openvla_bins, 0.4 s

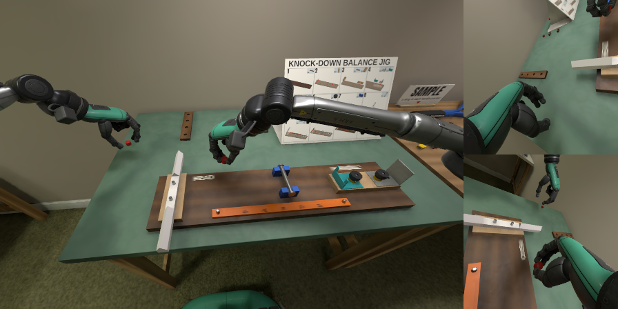R -19 12 455, -1 70 72, -84 -40 37, 9, tips 15 34 124, 23 58 125, 6 59 125, -11 42 56, -22 42 51. L -327 -41 520, -1 70 71, -65 54 -54, 31, tips 15 -24 124, 24 -70 125, 6 -70 125, -10 -40 66, -21 -39 59. Base. Head -5 38. Camera 440, 1 -70 -71

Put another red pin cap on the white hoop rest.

128 128 128 128 128 128 0 128 128 128 128 128 128 128 128 128 128 128 128 128 128 128 92 108 167 128 97 98 83 128 128 128 128 128 128 128 128 128 128 128 128 128 128 128 128 128 128 128 128
